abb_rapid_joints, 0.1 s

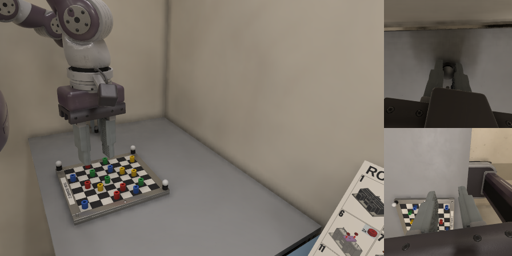R joints 35 6 8 133 0 33 -134, 280 -339 293, 0 0 -100, -99 -17 0, 34. L joints 23 50 46 57 -22 22 75, 466 392 24, 4 17 -98, 98 -21 0, 18. Torso joints 819. Base. Camera 170 -783 533, 53 75 -39, 83 -55 7
T_ROB_R: MoveAbsJ [34.5,6.3,7.7,133.4,-0.1,32.6,-134.3], vmax, fine, tool0;
T_ROB_R: g_MoveTo 33.7;
T_ROB_L: MoveAbsJ [22.6,50.4,46.2,56.6,-22.1,22.5,75.4], vmax, fine, tool0;
T_ROB_L: g_MoveTo 17.7;
Set_torso [818.9];
Set_base [0.0,0.0,0.0];

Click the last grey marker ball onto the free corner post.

T_ROB_L: MoveAbsJ [22.4,48.7,46.2,57.7,-21.7,23.0,75.1], vmax, fine, tool0;
T_ROB_L: g_MoveTo 0.0;
Set_base [-0.1,0.0,0.0];
